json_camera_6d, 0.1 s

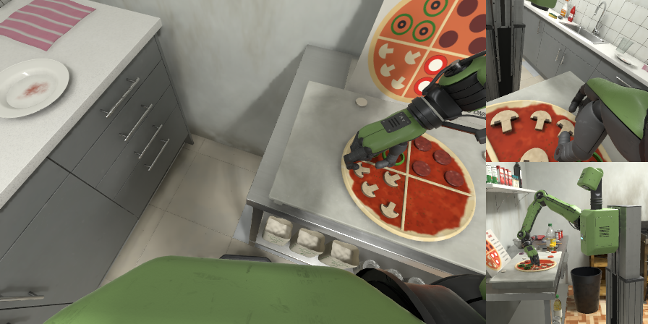R 268 14 523, -1 64 77, -100 5 -5, 22, tips 16 21 107, 17 73 108, 6 44 74, -10 40 66. Camera 1454, 0 -47 -88
{"arm": {"position": [0.268, 0.014, 0.523], "rotation": [0.073, 0.770, -0.634, -0.997, 0.052, -0.051], "gripper": 0.022, "thumb": [0.016, 0.021, 0.107], "index": [0.017, 0.073, 0.108], "middle": [0.006, 0.044, 0.074], "ring": [-0.010, 0.040, 0.066]}}

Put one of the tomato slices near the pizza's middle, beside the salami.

{"arm": {"position": [0.268, 0.004, 0.500], "rotation": [0.072, 0.770, -0.634, -0.997, 0.053, -0.050], "gripper": 0.022, "thumb": [0.016, 0.021, 0.107], "index": [0.017, 0.073, 0.108], "middle": [0.006, 0.044, 0.074], "ring": [-0.010, 0.040, 0.066]}}
